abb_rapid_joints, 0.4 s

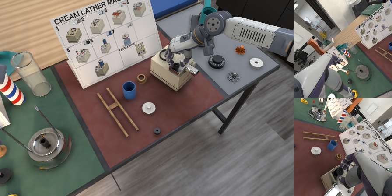R joints 95 55 -106 74 118 -48 -38, 650 -329 141, 0 0 -100, 70 72 0, 26, tips 15 26 124, 24 67 125, 6 67 125, -10 40 66, -21 39 60. L joints 96 47 -57 101 71 -103 46, 564 233 409, 0 0 -100, -100 0 0, 96, tips 15 12 123, 21 -106 124, 4 -106 125, -13 -107 122, -28 -104 102. Torso joints 681. Camera 227 82 794, 45 -29 -84, -54 -84 0
T_ROB_R: MoveAbsJ [95.4,54.7,-106.3,73.6,118.5,-48.2,-38.0], vmax, fine, tool0;
T_ROB_R: g_MoveTo 25.8;
T_ROB_R: Set_thumb [14.9,26.5,124.3];
T_ROB_R: Set_index [23.8,67.3,125.0];
T_ROB_R: Set_middle [6.0,67.3,125.3];
T_ROB_R: Set_ring [-10.1,40.4,66.1];
T_ROB_R: Set_little [-21.4,38.7,59.7];
T_ROB_L: MoveAbsJ [95.8,46.7,-56.7,101.0,70.9,-102.7,46.1], vmax, fine, tool0;
T_ROB_L: g_MoveTo 96.0;
T_ROB_L: Set_thumb [15.0,12.0,123.1];
T_ROB_L: Set_index [21.1,-105.6,124.2];
T_ROB_L: Set_middle [4.0,-106.2,125.3];
T_ROB_L: Set_ring [-12.6,-106.9,121.5];
T_ROB_L: Set_little [-28.2,-104.4,102.2];
Set_torso [680.8];

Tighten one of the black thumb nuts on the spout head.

T_ROB_R: MoveAbsJ [90.5,50.4,-99.5,62.6,126.7,-61.1,-61.7], vmax, fine, tool0;
T_ROB_R: g_MoveTo 25.9;
T_ROB_R: Set_thumb [15.0,26.5,124.3];
T_ROB_R: Set_middle [6.0,66.5,125.2];
T_ROB_R: Set_ring [-10.2,40.6,65.7];
T_ROB_R: Set_little [-20.9,38.7,59.1];
T_ROB_L: MoveAbsJ [95.6,46.8,-56.7,101.2,70.8,-102.5,46.2], vmax, fine, tool0;
Set_torso [682.1];
